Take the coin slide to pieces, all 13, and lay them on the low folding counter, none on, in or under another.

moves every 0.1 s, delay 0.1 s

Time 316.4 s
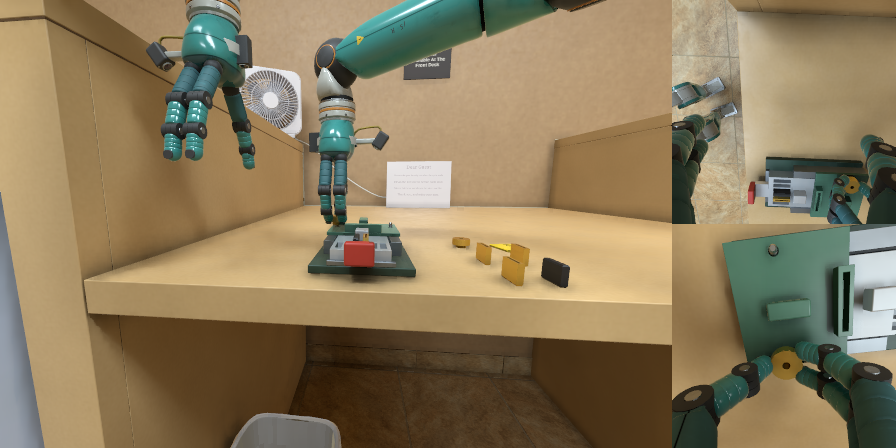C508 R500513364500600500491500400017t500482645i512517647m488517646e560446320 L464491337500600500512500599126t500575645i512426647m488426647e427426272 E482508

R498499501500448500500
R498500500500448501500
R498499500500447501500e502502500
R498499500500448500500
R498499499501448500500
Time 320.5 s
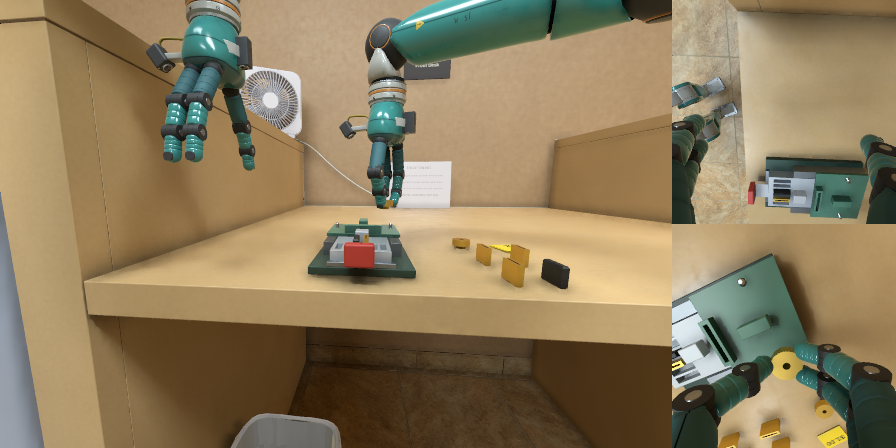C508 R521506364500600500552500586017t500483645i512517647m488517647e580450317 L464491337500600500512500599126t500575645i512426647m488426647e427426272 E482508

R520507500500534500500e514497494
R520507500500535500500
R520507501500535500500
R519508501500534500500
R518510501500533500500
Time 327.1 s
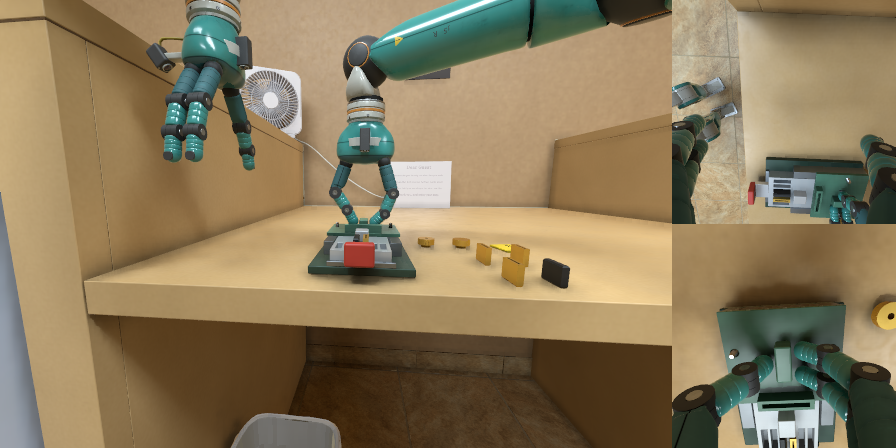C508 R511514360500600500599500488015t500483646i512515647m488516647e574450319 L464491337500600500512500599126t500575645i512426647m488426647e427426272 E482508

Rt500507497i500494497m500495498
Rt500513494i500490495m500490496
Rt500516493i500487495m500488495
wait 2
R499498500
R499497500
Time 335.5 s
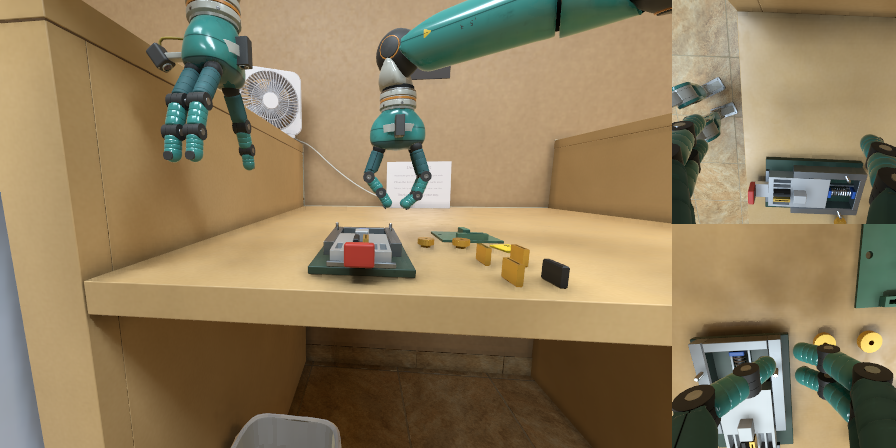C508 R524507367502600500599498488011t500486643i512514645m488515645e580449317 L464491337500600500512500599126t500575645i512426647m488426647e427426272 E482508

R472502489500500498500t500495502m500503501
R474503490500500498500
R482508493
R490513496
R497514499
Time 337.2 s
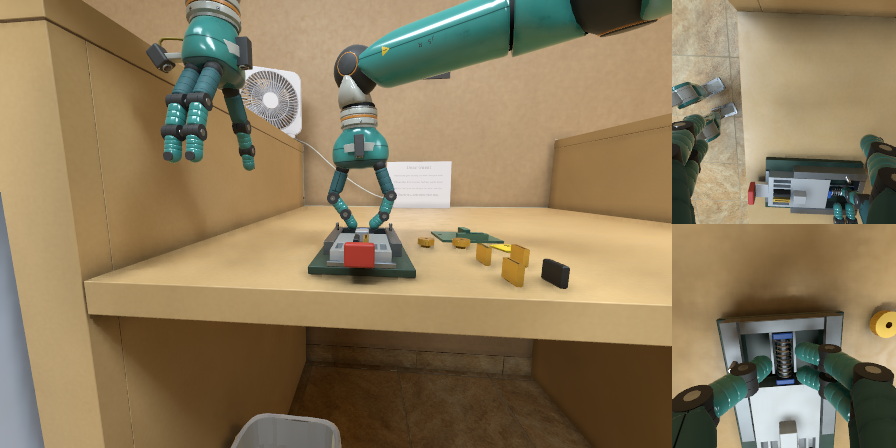C508 R511516362505600500599495488019t500481645i512517646m488518646e570452320 L464491337500600500512500599126t500575645i512426647m488426647e427426272 E482508

R500506499
R500505500
R500505500
R500504500
R500503500
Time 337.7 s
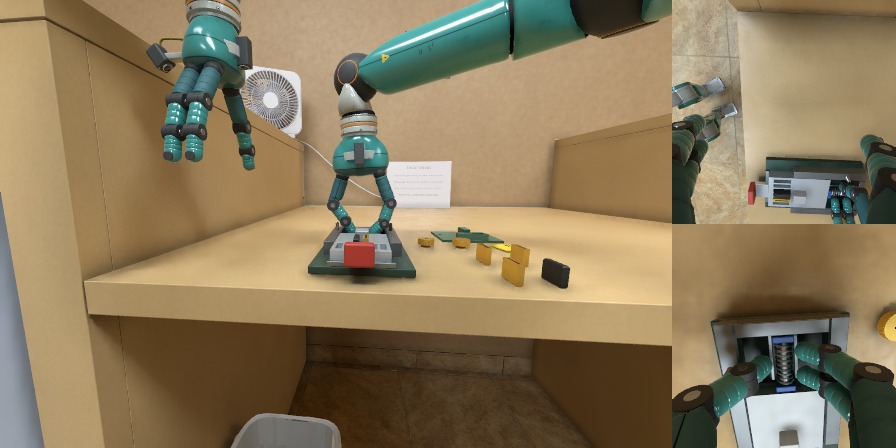C508 R511519362505600499599495488019t500481645i512517646m488518646e569452320 L464491337500600500512500599126t500575645i512426647m488426647e427426272 E482508

R500502500
hold
hold
Rt500503500i500497500m500497500
Rt500504500i500496500m500496500
Rt500504500i500496500m500496500
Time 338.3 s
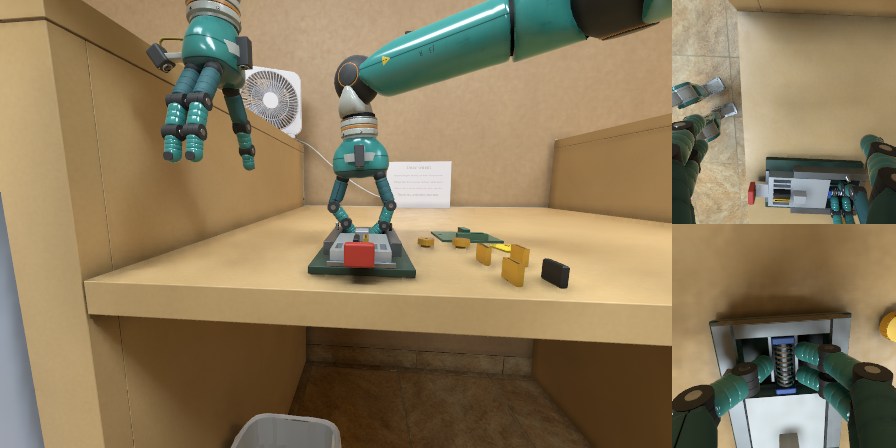C508 R511519362505600500599495488016t500483645i512516646m488517646e570453320 L464491337500600500512500599126t500575645i512426647m488426647e427426272 E482508

Rt500498500i500496500m500496500
Rt500502500i500498500m500499500
Rt500506498i500496499m500497499
Rt500510497i500494498m500495498
Rm500494498
Ri500492497m500493497
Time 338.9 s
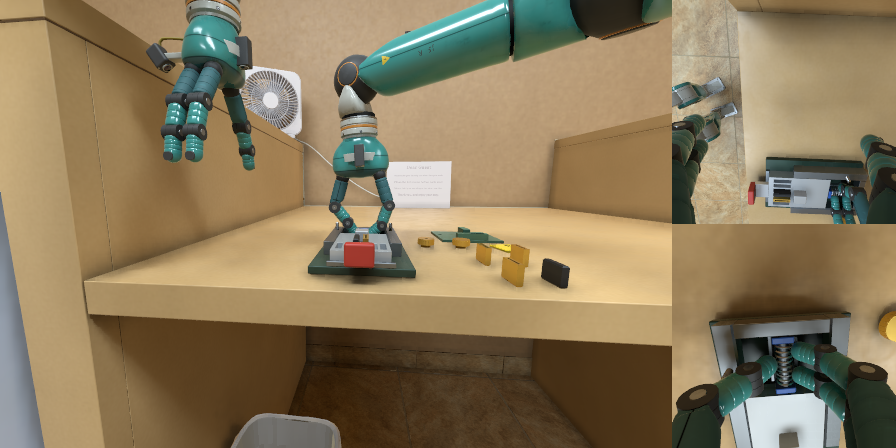C508 R511519362505600500599495488010t500486645i512514647m488514646e570453320 L464491337500600500512500599126t500575645i512426647m488426647e427426272 E482508

Rm500492497
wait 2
R499500500
R499498500
R499495501
R499492501
R500492500
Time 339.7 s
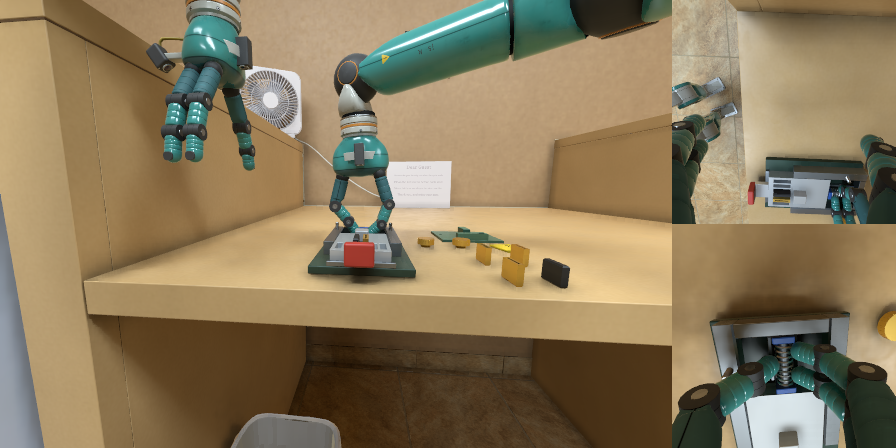C508 R511518362505600499599495488009t500487645i512513646m488513646e569452320 L464491337500600500512500599126t500575645i512426647m488426647e427426272 E482508

R501492500
R501491500
R500491500
R500492500
R500492500
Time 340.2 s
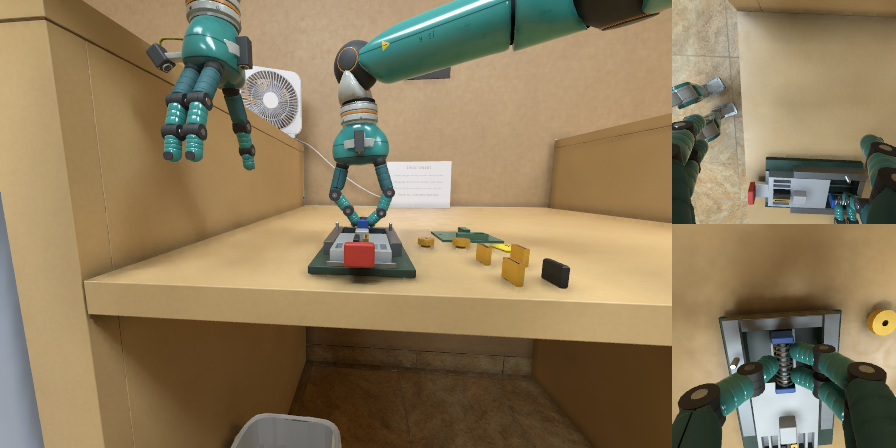C508 R511514362505600500599495488009t500487645i512513646m488513646e569450320 L464491337500600500512500599126t500575645i512426647m488426647e427426272 E482508

R500493500
R500494500
R500496500
R500497500
hold
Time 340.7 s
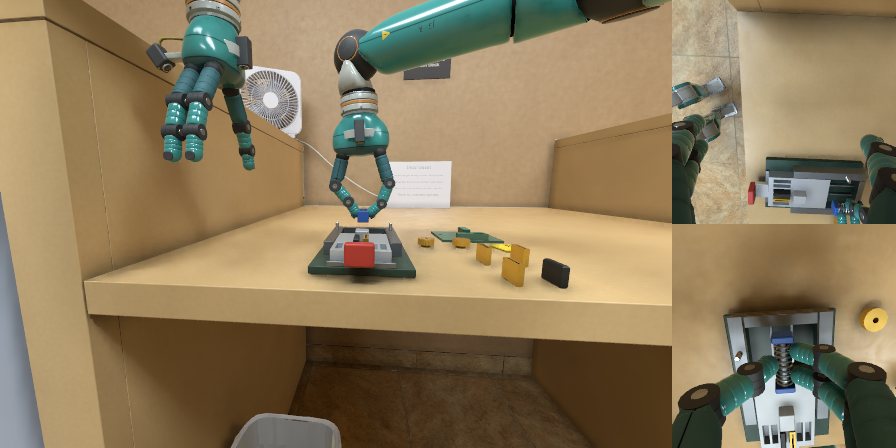C508 R511510362505600500599495488009t500487645i512513646m488513646e569449319 L464491337500600500512500599126t500575645i512426647m488426647e427426272 E482508

hold
hold
R504499496
R508497492
R513495488
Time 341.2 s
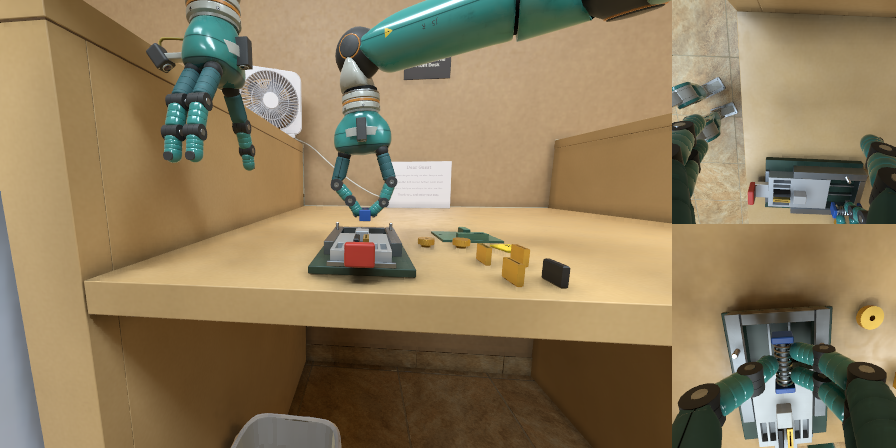C508 R513510361505600500599495488009t500487645i512513646m488513646e570449319 L464491337500600500512500599126t500575645i512426647m488426647e427426272 E482508

R517495485
R518495482
R517496481
R516499481
R515502481
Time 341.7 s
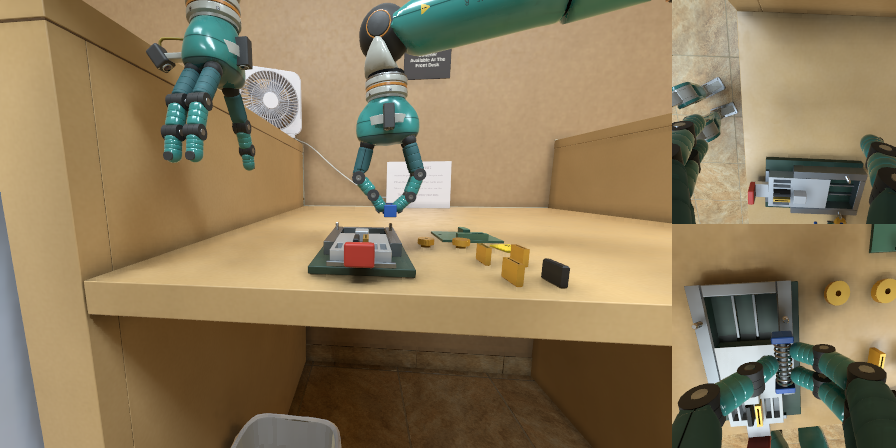C508 R521507352505600500599495488009t500487645i512513646m488513646e582447315 L464491337500600500512500599126t500575645i512426647m488426647e427426272 E482508

R515505481e519497491
R514507481
R513507480
R514507479
R514505480
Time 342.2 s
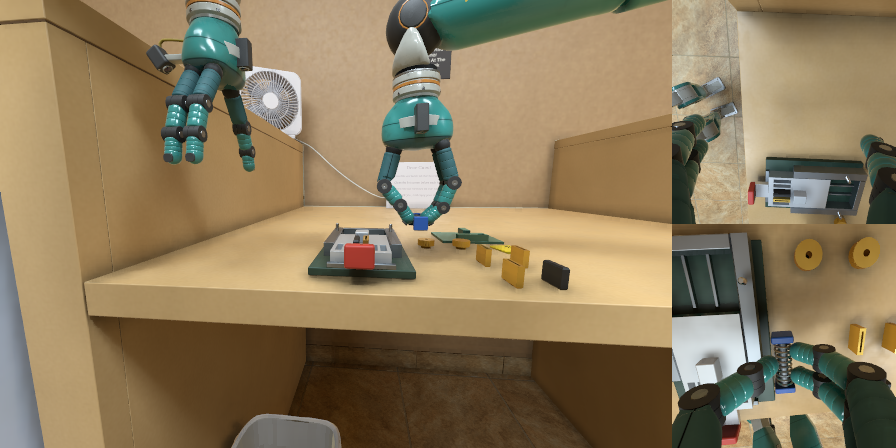C508 R529511341505600500599495488009t500487645i512513646m488513646e592446311 L464492337500600500512500599126t500575645i512426647m488426647e427427272 E482508

R513506481
R510510484
R508514488
R505516494
R502516498
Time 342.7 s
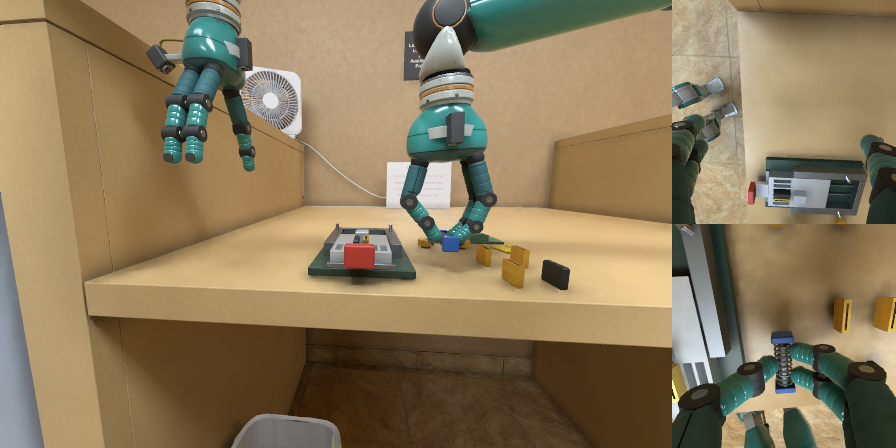C508 R535516333505600500599495488009t500487645i512513646m488513646e600448306 L464492337500600500512500599126t500575645i512426647m488426647e427427272 E482508

R500514500
R500510500
R500506500
R500504500
R500503500
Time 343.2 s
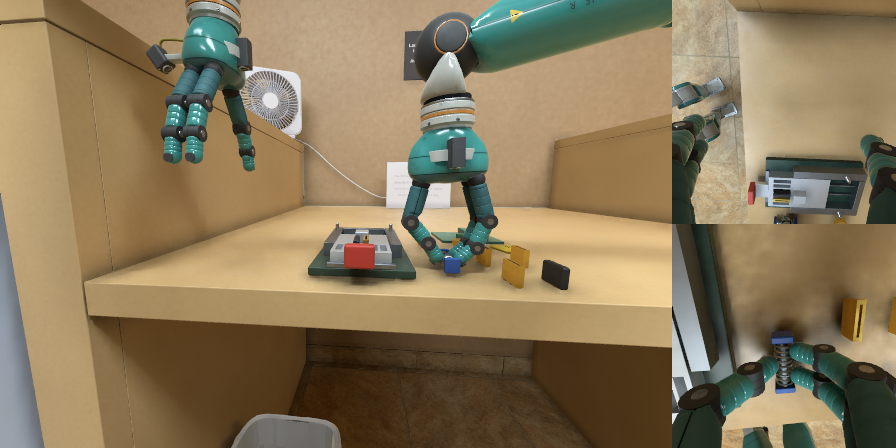C508 R535522333505600500599495488009t500487645i512513646m488513646e600450307 L464492337500600500512500599126t500575645i512426647m488426647e427427272 E482508

R500503500t500505498i500495498m500496498
Rt500502499i500498499m500499499
Rt500499500i500501500m500501500
Rt500498500i500502500m500502500
Rt500497500i500503500m500503500
Rt500496500i500504500m500504500
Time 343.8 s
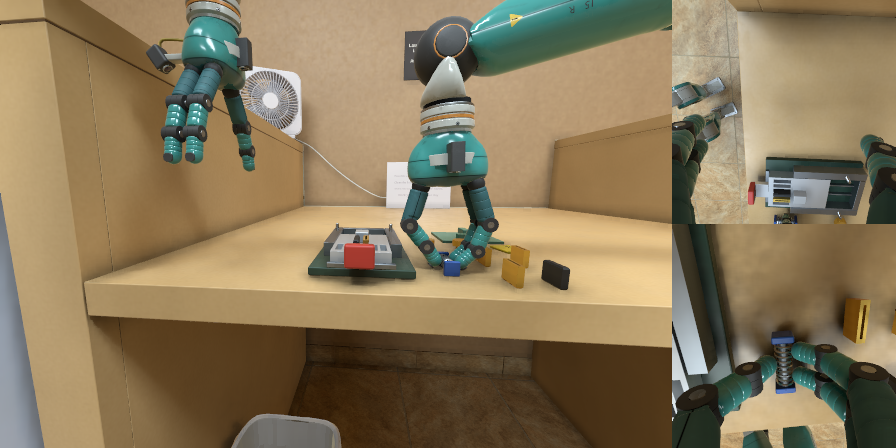C508 R535523333505600500599495488013t500485645i512515646m488515646e600450307 L464492337500600500512500599126t500575645i512426647m488426647e427427272 E482508

Rm500503500
Rt500497500
Ri500502500m500501500
hold
Rt500499500m500501500
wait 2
R500495500500501500500t500499500
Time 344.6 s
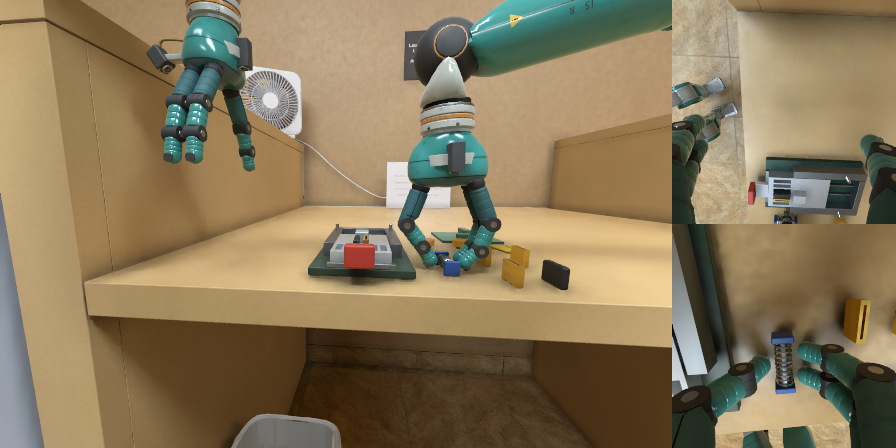C508 R535523333505600500599495488022t500480645i512519646m488519646e600450307 L464492337500600500512500599126t500575645i512426647m488426647e427427272 E482508

R500490500500502500500i500501500m500502500e501493497
R500484500500503500500t500499500
R500480500500505500500t500497500i500503500m500504500
R499480500500507501500
R497483501499509501500t500495500i500505500m500504500
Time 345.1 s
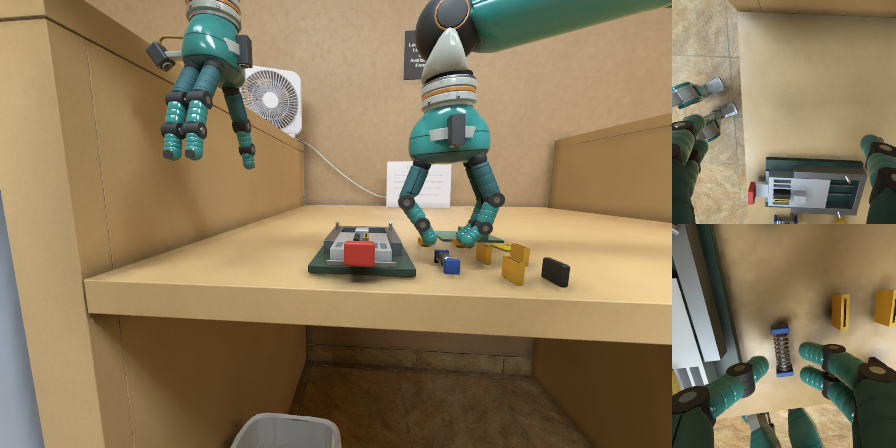C508 R535515333505600499598495482026t500478645i512521646m488522646e601447306 L464491337500600500512500599126t500575645i512426647m488426647e427426272 E482508

R495488502499512501500t500494500i500506500m500505500
R494493503499515502500
R493495503499516502500t500493500i500508500m500508500
R493495503499516502500t500496500i500504500m500505500
R492495503499516502500t500491500i500509500m500509500
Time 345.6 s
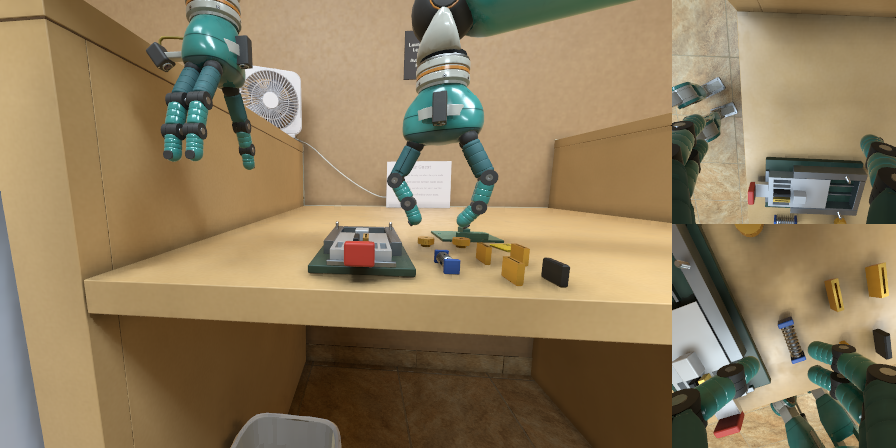C508 R532509334501600497590497458043t500469645i512530647m488529646e600446306 L464491337500600500512500599126t500575645i512426647m488426647e427426272 E482508

R493495503499517502500t500496500i500504500m500504500
R493495503499517502500t500490500i500510500m500510500
R493496503499516502500t500496500i500504500m500504500e497495500
R493496503499516502500t500490500i500511500m500511500
R493496503499517502500t500497500i500504500m500504500
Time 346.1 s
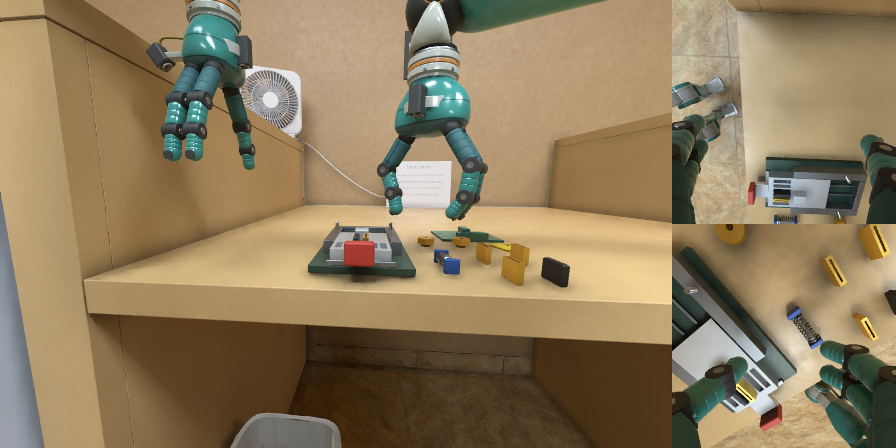C508 R528507336496600495573499432061t500460645i512539647m488539646e598444307 L464491337500600500512500599126t500575645i512426647m488426647e427426272 E482508

R493497503499517503500t500490500i500511500m500510500
R493498504499516503500t500496500i500503500m500503500
R493500504499516502500t500489500i500510500m500510500
R492501503499516502500t500497500i500503500m500504500
R492501503499517502500t500490500i500511500m500511500
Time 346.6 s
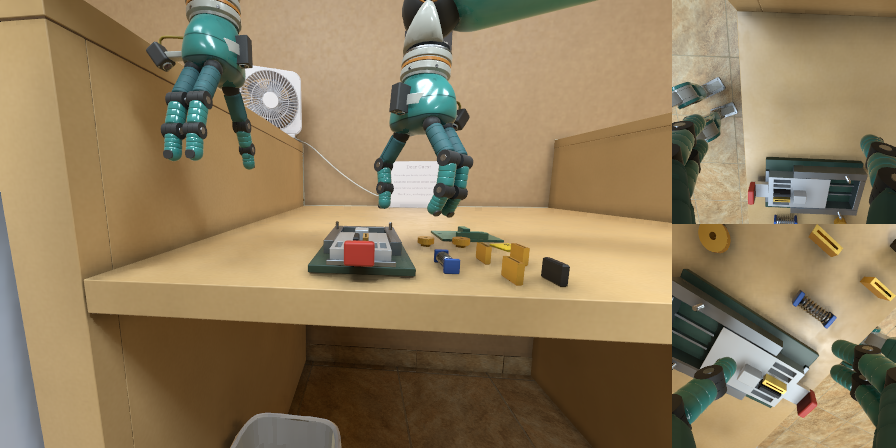C508 R524506337491599495549500413084t500448646i512550647m488550647e596444307 L464491337500600500512500599126t500575645i512426647m488426647e427426272 E482508

R492500503499517502500t500498500i500503500m500503500
R492501503500516502500t500491500i500510500m500509500
R492501503500516503500t500498500i500502500m500502500
R493501503499516502500t500490500i500509500m500509500
R493502503499516502500t500498500i500502500m500502500e497497501
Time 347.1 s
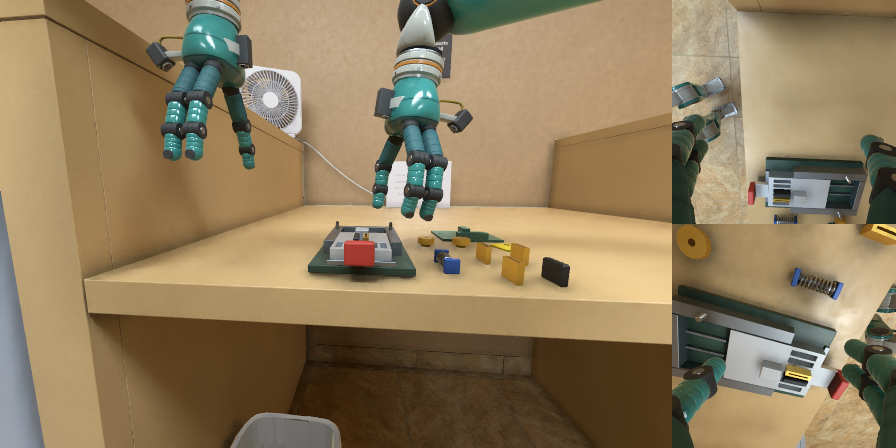C508 R519506339485599498519501402101t500441646i512559647m488559647e595444308 L464491337500600500512500599126t500575645i512426647m488426647e427426272 E482508

R493506503500514502500t500491500i500509500m500509500
R495510502501511502500t500493500m500507500
R498514500500507501500
R500513500501504500500m500502500
R500511500501502500500
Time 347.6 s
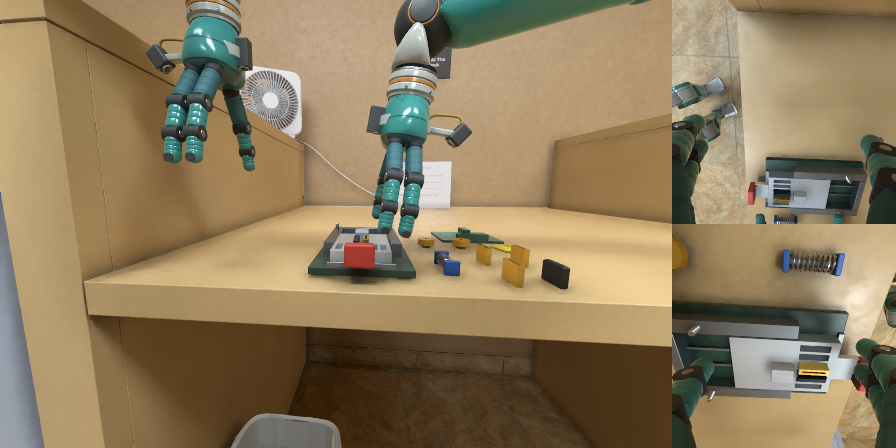C508 R517511340483598501499501400122t500430646i512569647m488569647e594445309 L464492337500600500512500599126t500575645i512426647m488426647e427427272 E482508

R500509500501502500500
R500505500500501500500
hold
hold
R500501500
R500503500t500501500i500501500
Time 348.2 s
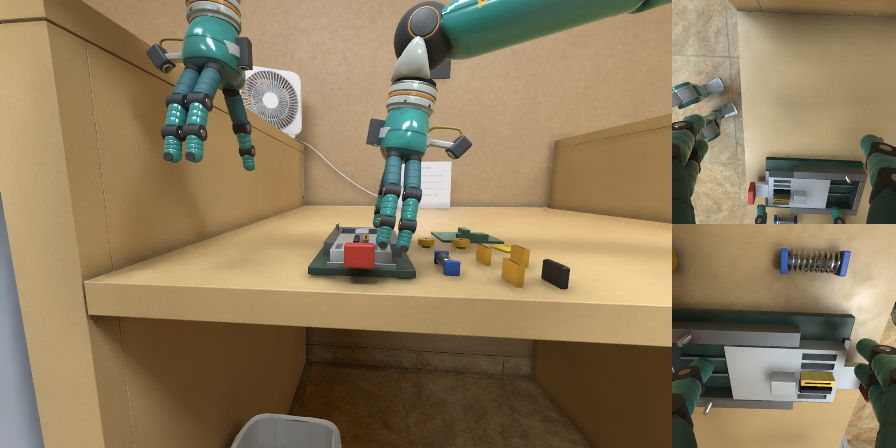C508 R517514340483598502497502400122t500429646i512569647m488569647e594446309 L464491337500600500512500599126t500575645i512426647m488426647e427427272 E482508

R500505500i500500499
R501506500
R501507499
R501507499
R500506500m500499500
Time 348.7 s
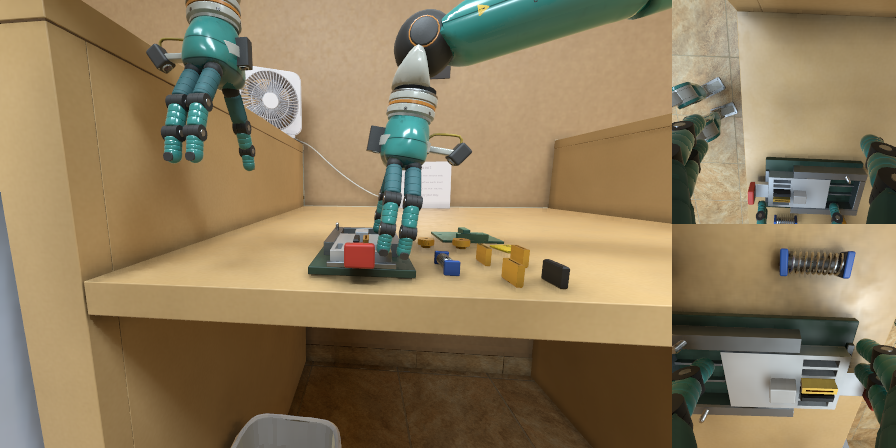C508 R517517340483598502497502400121t500430646i512569646m488569647e595447309 L464491337500600500512500599126t500575645i512426647m488426647e427427272 E482508

R500505500
R500503500
R500502500
hold
R500501500t500504500i500494501m500496500
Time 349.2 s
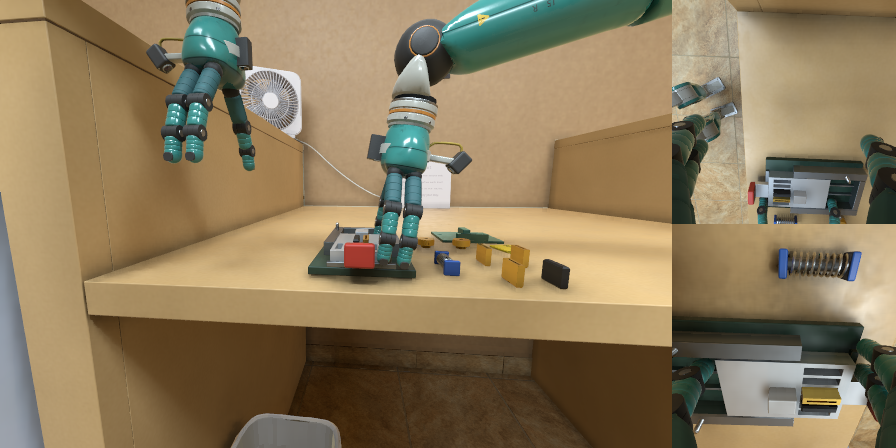C508 R517519340483598502497502400121t500430646i512569646m488568647e595448310 L464491337500600500512500599126t500575645i512426647m488426647e427427272 E482508

hold
Rt500504500i500495500m500496500
Rt500503500i500496500m500495500
R500500500i500496500m500495500
Rt500502501m500496501
Rt500514503i500489502m500488503
Rt500527502i500481502m500479503
